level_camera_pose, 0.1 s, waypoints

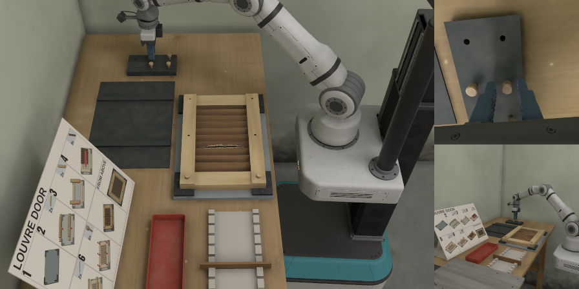R -230 1140 1414, 0 100 0, -1 0 100, 26. Base. Camera 1175, 0 75 66, 100 0 0
R442785604500600500499500600026 B500500500

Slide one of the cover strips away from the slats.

R443785604500600500499500600026
